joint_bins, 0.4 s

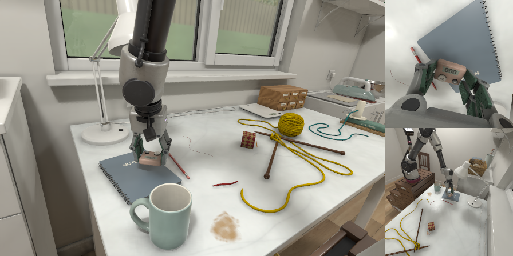R joints -11 33 128 -53 14 100, 789 -66 67, 20 -16 -97, 61 79 0, 61. Camera 310 142 367, 76 -53 -39, -54 -84 9

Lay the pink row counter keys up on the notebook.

118 133 119 140 133 125 117
